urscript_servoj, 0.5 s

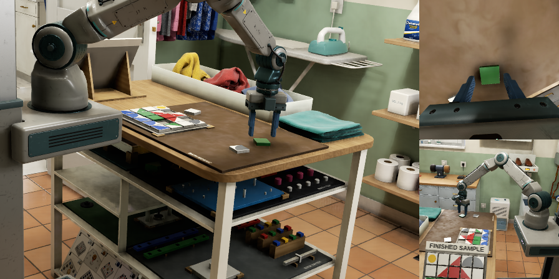R joints 55 55 35 88 -38 50 -59, 548 -311 45, 0 0 -100, 79 -61 0, 57. Torso joints 529. Base. Camera -800 -1265 523, 72 62 -30, 67 -74 8
servoj([0.9561, 0.9571, 0.6052, 1.5305, -0.6579, 0.8685, -1.0252])
rq_move(123)
set_torso([0.529])
set_base([0.000, 0.000, 0.0000])

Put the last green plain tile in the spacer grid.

servoj([0.9520, 0.9705, 0.5973, 1.5227, -0.6625, 0.8591, -1.0238])
set_base([0.000, 0.000, -0.0003])
